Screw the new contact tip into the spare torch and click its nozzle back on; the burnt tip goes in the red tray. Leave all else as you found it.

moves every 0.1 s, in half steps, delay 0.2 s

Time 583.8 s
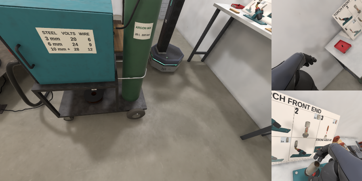C550 R806531592510599513588497453045t515517624i524577626m506577625r490540566l478539560e727535619 L756489718500600500400500504096t515512623i521394624m504394625r487393622l472396602e725478660

hold
R498498501500500500500
hold
R498498501500500500500
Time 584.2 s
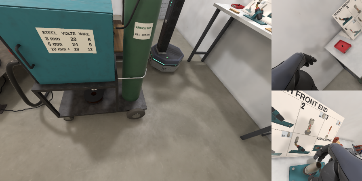C550 R806532592500600500590500457045t515517624i524577626m506577625r490540566l478539560e729534619 L756489718500600500400500504096t515512623i521394624m504394625r487393622l472396602e725478660

R496500501t500505500i500495500m500496500
R496502501
R497504503t500505500i500495500m500496500
Rt500504500i500495500m500496500
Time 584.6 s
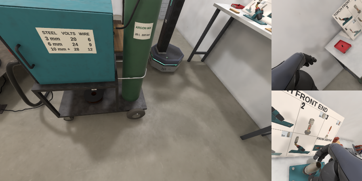C550 R806532592500600500590500457043t515518624i524576626m506576625r490540566l478539560e729534619 L756489718500600500400500504096t515512623i521394624m504394625r487393622l472396602e725478660

Rt500504500i500495500m500496500
Rt500504500i500494500m500496500
Rt500504500i500494500m500496500
Rt500504500i500494500m500496500
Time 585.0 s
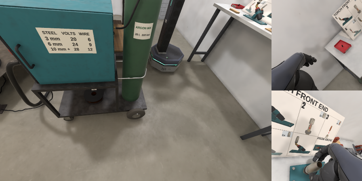C550 R806533592500600500590500457031t515524624i524569626m506570625r490540566l478539560e728534619 L756489718500600500400500504096t515512623i521394624m504394625r487393622l472396602e725478660

Rt500504500i500499499m500496500
Rt500504500i500500499m500496500
Rt500499500m500496501
Rt500505499i499497500m500498500
Rt501517495i498491498m500493497r500501498l501500498
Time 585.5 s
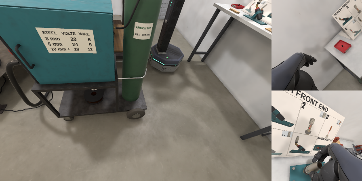C550 R806533592500600500590500457022t515528625i524565625m506565625r490540566l478539560e728534619 L756489718500600500400500504096t515512623i521394624m504394625r487393622l472396602e725478660

Rt502523492i498489497m500491495r500500497
Rr500500497l501501497
Rt502523492i499488496m500490495r500500497
R497500499m500489495r500500497l501500498
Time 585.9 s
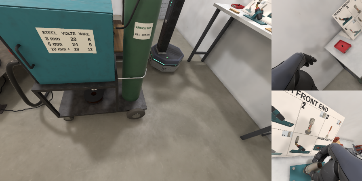C550 R806533593500600500590500457019t515530624i523563625m506564625r490540564l479539558e728534619 L756489718500600500400500504096t515512623i521394624m504394625r487393622l472396602e725478660

R496502499m500488495r500500497l500500498
R496502499t502524491r500500497l500500498
R496504501t502525491i497487496m499488495l500500498
R498506501t502528489i497486495m499486494r500501497l500501498
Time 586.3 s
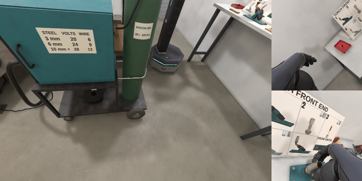C550 R806533592500600500590500457018t516531624i525563625m506564625r490540561l479540555e728534619 L756489718500600500400500504096t515512623i521394624m504394625r487393622l472396602e725478660

R498508501t503529488i497485495l500501498
R498510501l500501498
R500510500r500501499
R500512500
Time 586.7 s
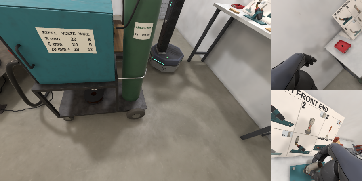C550 R806533593501600500590500457017t515531624i524563625m506564625r490541558l478541553e728534619 L755489718500600500400500504096t515512623i521394624m504394625r487393622l472396602e725478660

hold
Rr499501499l500501499
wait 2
R497510499
hold
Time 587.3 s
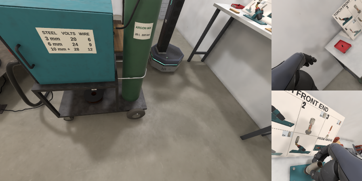C550 R806533593501600500590499457017t516531624i524563625m506564625r490542556l478542551e728534619 L755489718500600500400500504096t515512623i521394624m504394625r487393622l472396602e725478660

R495510498
hold
hold
R496510499
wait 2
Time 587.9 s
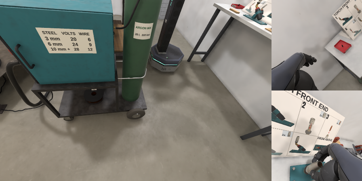C550 R806533593501600500590499457017t516531624i524563625m506564625r490542556l478542551e728535619 L756489718500600500400500504096t515512623i521394624m504394625r487393622l472396602e725478660

Rt503533486i497481493m500483493r500501500
R496510499t505540479i496477490m499479490
Rt505541478i495477490
R496510499m499479489
Ri495477490
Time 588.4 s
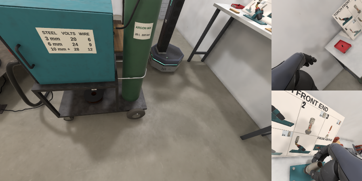C550 R806533592501600500590499456016t516532624i526562625m506564625r490543556l478542551e727535619 L755489718500600500400500504096t515512623i521394624m504394625r487393622l472396602e725478660

hold
R494508494i501475489m506481490
R494510494
Rt503540478i503473488
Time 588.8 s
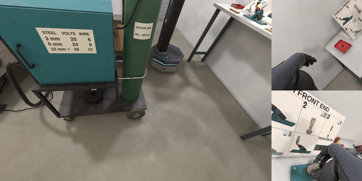C550 R806534593501600500590500457016t515532624i517564625m499561624r490543556l478542551e727535619 L756489718500600500400500504096t515512623i521394624m504394625r487393622l472396602e725478660

R494510496
R495512498t500540478i501474489
hold
Rt498540479i496478491
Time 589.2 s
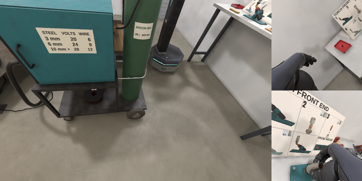C550 R806534593501600500590499457015t518532624i521563625m502562624r490543556l478542551e727535619 L755489718500600500400500504096t515512623i521394624m504394625r487393622l472396602e725478660

Ri491490496m503477488
Rt500537481m503474487
Rt501535481i493487494m504472485
Rt501526488i496489495m504475488
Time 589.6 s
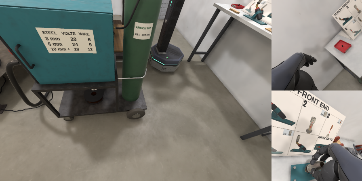C550 R806535593501600500590499457010t515536622i527555623m501566625r490543556l478542551e726536619 L755489718500600500400500504096t515512623i521394624m504394625r487393622l472396602e724478660

R496506489t501510497i500496499m500490497
Rt502500500i502501501m499500500
R494502489t502499500i502504501m501502500
R495500491t501498499i502505500m499503499
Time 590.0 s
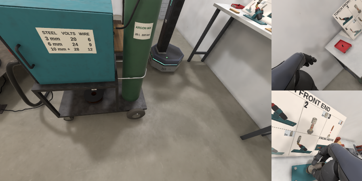C550 R806535594501600500590499457011t513536623i523555623m499567626r490543556l478542551e727535619 L756489719500600500400500504096t515512623i521394624m504394625r487393622l472396602e725478660

R497500491t500497499i501505500m499503499
R499498492t500486501i500515501m502510500r500498504l501498503
Rt500484501i499516501m503507500r500499503l501497505
R500496500i497514501m504502500r500498507l500499503
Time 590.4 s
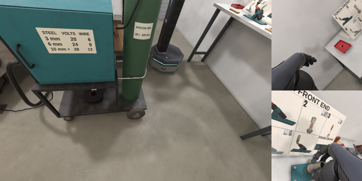C550 R806535593500600500590500457019t515532623i527561624m500571626r490543556l478542551e727535619 L756489718500600500400500504096t515512623i521394624m504394625r487393622l472396602e725478660

Rt500496500i497504500m504497499r500500504l500499505
Rt500501501m503497500r500500504
Ri500497500m502499500r500500502l501499504
Rr500500502
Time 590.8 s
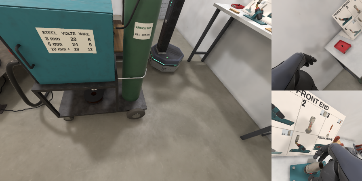C550 R806534592500600500590500456044t515517624i524577625m504576626r490541562l478540555e727535619 L756489718500600500400500504096t515512623i521394624m504394625r487393622l472396602e725478660

Rt500504500i500497500m501496500r500499502
R497498499t500505500i500495500m501495500r500499502
Rt500505500m500495500
R496498499t500504500i500496500m500494500
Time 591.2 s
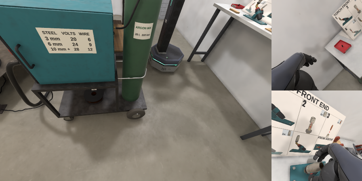C550 R806534592500600500590500457039t515520625i524574625m506574626r490541565l479539559e727535619 L756489718500600500400500504096t515512623i521394624m504394625r487393622l472396602e725478660

Rt500504500i500496500m500494500
Rt500504500i500496500m500494500
Rt500505500i500496500m500499500
Rt500505500i500496500
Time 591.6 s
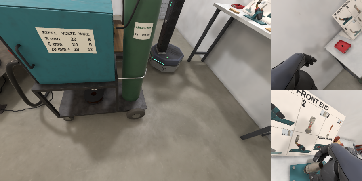C550 R806534592500600500590500457028t515525625i524568625m506567626r490540566l479539559e727535619 L756489718500600500400500504096t515512623i521394624m504394625r487393622l472396602e725478660

Rt500505500i500496500
Rt500499499i500498500
Rt500505498i499498499m500495498r500500499
Rt501511497i499496499m500493498r500500497l500501498
Rl501500497
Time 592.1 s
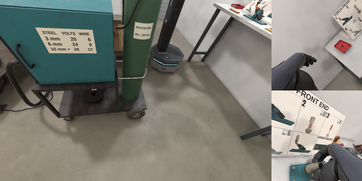C550 R806534592500600500590500457022t515528625i524564626m506566626r490540566l479539559e727535619 L756489718500600500400500504096t515512623i521394624m504394625r487393622l472396602e725478660

Ri499496499r500500497l501500497
Rr500500497l501501498
Ri499495498m500494497r500500497l501500498
Rr500500497l500500498
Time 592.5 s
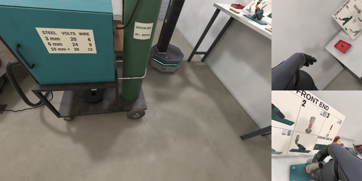C550 R806534592500600500590500457020t515530624i524564625m506565626r490540562l479539556e727535619 L756489718500600500400500504096t515512623i521394624m504394625r487393622l472396602e725478660

Rt501510497r500500497l500500498
Rt501511497l500500498
Rm499494498r500501498l500501498
R498498501i499495499r500501498l500501498
Rt501512497
Rm500493498r500501499l500501499
hold
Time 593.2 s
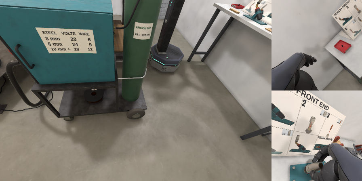C550 R806534592500600500590500457019t515530624i523564625m506565625r490541557l478541552e727535619 L756489718500600500400500504096t515512623i521394624m504394625r487393622l472396602e725478660

R499498503i499494498r500501499
Rt501513496r499501499
Rr499501499
Rr499502499
R499498503
hold
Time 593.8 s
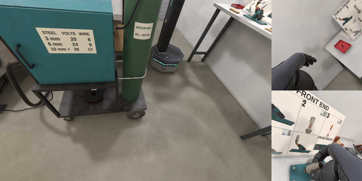C550 R806534592500600500590500457019t515530624i523564625m506565626r490542556l478542551e727535619 L756489718500600500400500504096t515512623i521394624m504394625r487393622l472396602e725478660

hold
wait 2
R497498503
hold
hold
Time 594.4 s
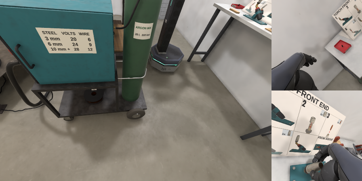C550 R806534592500600500590500457019t515530624i523564625m506565626r489543556l478542551e727535619 L756489718500600500400500504096t515512623i521394624m504394625r487393622l472396602e725478660

R499498503
R499498504
hold
R499498504
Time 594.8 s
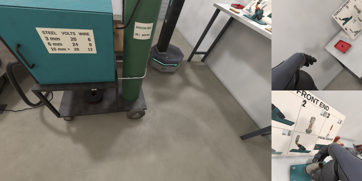C550 R806534592500600500590500457019t515531624i523564625m506565626r489543556l478542551e727535619 L756489718500600500400500504096t515512623i521394624m504394625r487393622l472396602e725478660

hold
hold
Rt500510498i500496499m500494498
Rt500503499i500499499m500498499
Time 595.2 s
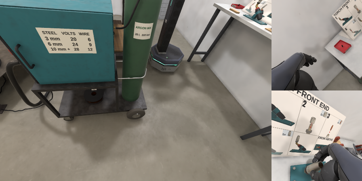C550 R806534593500600500590500456019t515531624i523564625m506565626r489543556l478542551e727535619 L756489718500600500400500504096t515512623i521394624m504394625r487393622l472396602e725478660

Rt500499500i500501500m500501500
Rt500498500i500502500m500502500
Rt500497500i500504500m500503500
Rt501497500m500503500
Ri500502500
Rt500498500r500498502l500499502
Ri500501501r500499504l501497503
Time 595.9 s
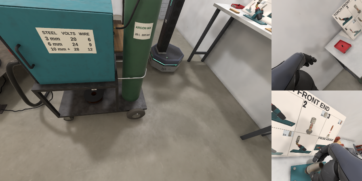C550 R807534593500600500590500457026t515527624i524567625m506569626r489543556l478542551e727535619 L756489718500600500400500504096t515512623i521394624m504394625r487393622l472396602e725478660

Rr500498507l501498505
Rt500499500l501499503
R496494501m500500499r500500504l500500502
R496490501r500500502l500500502
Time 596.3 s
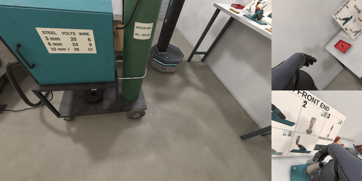C550 R807534593500600500590500457029t515525624i524569626m506570626r490542560l478539554e727535619 L756489718500600500400500504096t515512623i521394624m504394625r487393622l472396602e725478660

R496484501r500500502
R496482501l501500502
R496480501r500500502l501500502
R496478501
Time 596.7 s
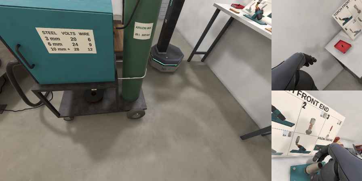C550 R806533593500600500590500457030t515525624i524569626m506570625r490541564l478539557e728534619 L756489718500600500400500504096t515512623i521394624m504394625r487393622l472396602e725478660

R498478501r500499501
R497480499
R497480499
R497478499
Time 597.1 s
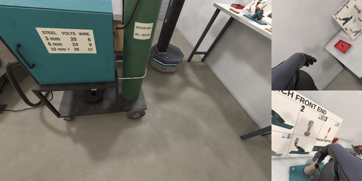C550 R806528593500600500590500457030t515525624i524569626m506570625r490541566l479539559e730532619 L756489718500600500400500504096t515512623i521394624m504394625r487393622l472396602e725478660

R496482499
R496486501
hold
hold
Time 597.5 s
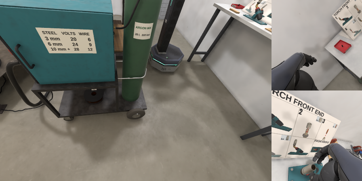C550 R806524593500600500590500457030t515525624i524569626m506570625r490540566l479539559e733530619 L756489718500600500400500504096t515512623i521394624m504394625r487393622l472396602e725478660

hold
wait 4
Rt500504500i500494499m500496500
hold
Rt500504500i500494500m500496500
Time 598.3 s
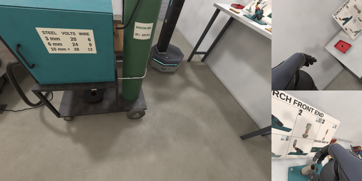C550 R806524593500600500590500457030t515525624i524569626m506570625r490540566l479539559e733529619 L756489718500600500400500504096t515512623i521394624m504394625r487393622l472396602e725478660

R497498499t500504500i500496500m500496500
Rt500504500i500496500m500496500
Ri500495500m500496500
Rt500504500i500496500m500496500
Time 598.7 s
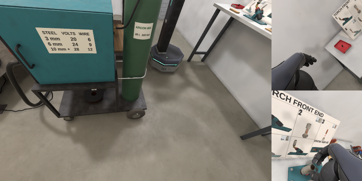C550 R806524593500600500590500457018t515530624i524561625m506564625r490540566l479539559e733529619 L756489718500600500400500504096t515512623i521394624m504394625r487393622l472396602e725478660

Rt500504500i500496500m500496500
Rt500504500i500495500m500496500
Rt500504500i500495500m500496500
Rt500504500i500495500m500496500
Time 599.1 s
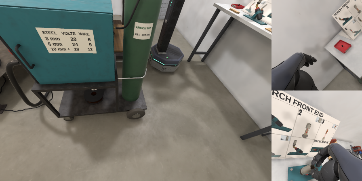C550 R806524592500600500590500457008t515535624i524556625m506559625r490540566l479539559e733529619 L756489718500600500400500504096t515512623i521394624m504394625r487393622l472396602e725478660

Rt500504500m500495500
Rt500504500m500495500
Rt500504500m500496500
Rt500502499i499498499m500499499
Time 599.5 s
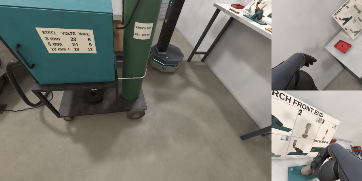C550 R806524592500600500590500457000t515539624i524551625m506554625r490540566l479539559e733529619 L756489718500600500400500504096t515512623i521394624m504394625r487393622l472396602e725478660

Rt501509497i498495498m500496498r500500498l500500499
Rt502516493i498491496m500493496r500500497l500500497
Rt502517494i498492497l501500497
Rt501507498i499496499m500498499r500500497l501501497
Rt500501500i499499500m499500500r500500497l501501498
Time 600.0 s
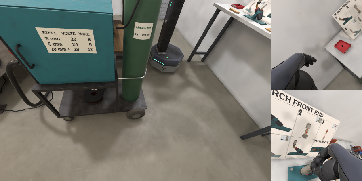C550 R806524592500600500590500457000t515543623i524550625m507550624r490540564l478539557e733529619 L756489718500600500400500504096t515512623i521394624m504394625r487393622l472396602e725478660

Rm499500500l500500498
Rr500501498l500501498
Rl500501499
Rt500503499l500501500
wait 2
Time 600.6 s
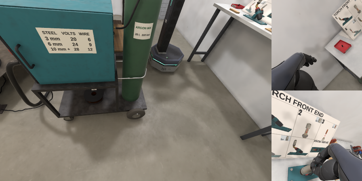C550 R806524592500600500590500457000t515542624i524551626m506551625r490541560l478541554e733529619 L756489718500600500400500504096t515512623i521394624m504394625r487393622l472396602e725478660

R498502501
R499504498
R499506498
R497506499l501499501
R496506501
R496504501
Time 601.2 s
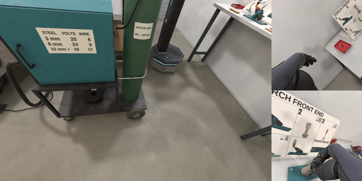C550 R806524592500600500590500457000t515542624i524551626m506551625r490541560l478541554e733530619 L756489718500600500400500504096t515512623i521394624m504394625r487393622l472396602e725478660

R498504501
R498506501
R496508501
R496510501
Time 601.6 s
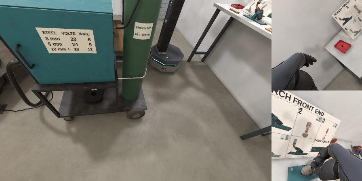C550 R806526592501600500590500457000t515542624i524550625m506551625r490541560l479540555e732531619 L756489718500600500400500504096t515512623i521394624m504394625r487393622l472396602e725478660

R498514501
R498516501
Rt501510496i498495498m500496498r500500501
R496514499t502518492i497491496m500492496r500501499l500501499
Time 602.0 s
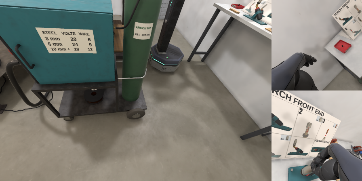C550 R806526592501600500590499457000t515542624i524550625m506551625r490541560l479540555e732531619 L755489718500600500400500504096t515512623i521394624m504394625r487393622l472396602e725478660

Rt503520491i497489495r500501498l500501498
hold
Rr500501497l500501498
R497512499m498493496l500501498
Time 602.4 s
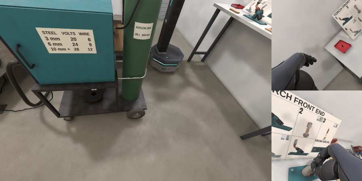C550 R806527593501600500590499457000t515542624i523550625m507549624r490541560l479540554e731531619 L755489718500600500400500504096t515512623i521394624m504394625r487393622l472396602e725478660

Ri496490496
hold
hold
R497514497r500501499
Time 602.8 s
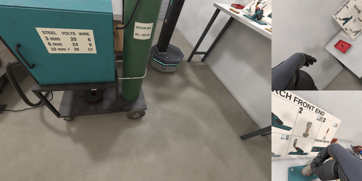C550 R806527592501600500590499456000t516543624i524549625m506549624r490542557l478542552e731531619 L755489718500600500400500504096t515512623i521394624m504394625r487393622l472396602e725478660

R497516497i498490496
hold
R497518497
R497520499
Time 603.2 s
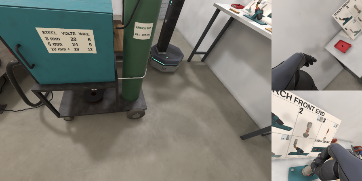C550 R806527593502600500590499456000t515543624i523548625m506548623r490543556l478542551e731532619 L755489718500600500400500504096t515512623i521394624m504394625r487393622l472396602e725478660

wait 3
R497520499
hold
R495520498
hold
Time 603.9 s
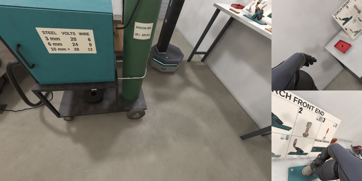C550 R806527592502600500590499456000t515542624i524548625m505548623r490543556l478542551e731532619 L755489718500600500400500504096t515512623i521394624m504394625r487393622l472396602e725478660

hold
R495518498
R497514499
R498508501
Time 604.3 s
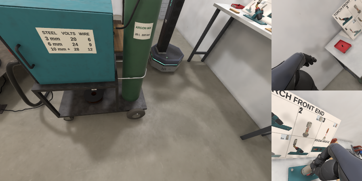C550 R806527592502600501590498456000t515543624i524548625m505548623r490543556l478542551e731532619 L755489718500600500400500504096t515512623i521394624m504394625r487393622l472396602e725478660

R498500501
R499496503
R499492503
R499488503t502513495i497495498m500497499
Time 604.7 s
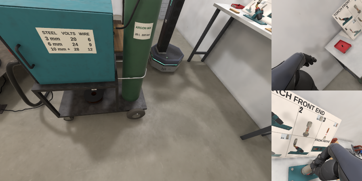C550 R806527592500600501590500456000t515543624i524547625m505548623r490543556l478542551e731531619 L756489718500600500400500504096t515512623i521394624m504394625r487393622l472396602e725478660

R497488503t502514495
Rt502515494i497494497m500495498
R498496501t502516494m500494497r499500500
Rt502517493i498492496
